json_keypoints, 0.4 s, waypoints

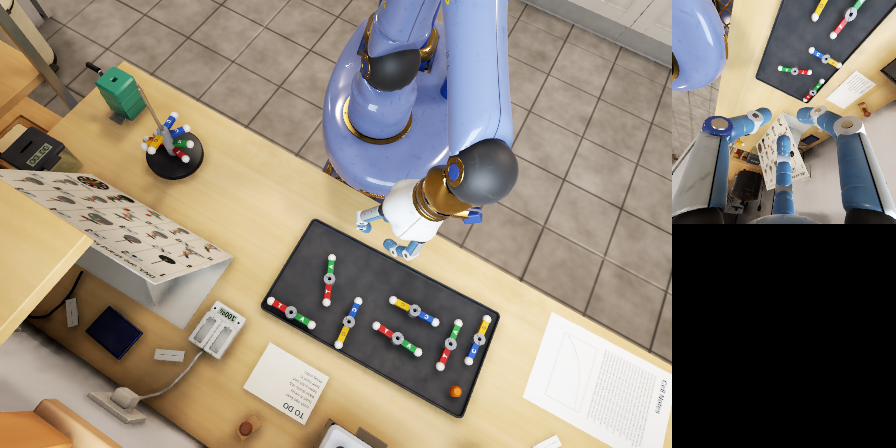R 402 67 327, -3 -29 -96, 97 -24 4, 34, tips 0 -25 147, 22 13 146, -22 12 147. Base. Camera 677 28 961, -38 -5 -92, -28 96 6
{"arm": {"points": [405.5, 101.6, 442.0, 375.6, 73.5, 326.0, 428.4, 60.6, 328.2], "thumb": [0.0, -24.9, 146.8], "index": [22.1, 12.7, 146.2], "middle": [-22.0, 12.3, 146.5]}, "base": [0.0, 0.0, 0.000]}

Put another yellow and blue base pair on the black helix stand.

{"arm": {"points": [437.4, 87.9, 374.2, 384.2, 76.7, 263.9, 436.0, 64.2, 253.5], "middle": [-21.5, 12.2, 146.4]}, "base": [0.1, 0.1, 0.000]}
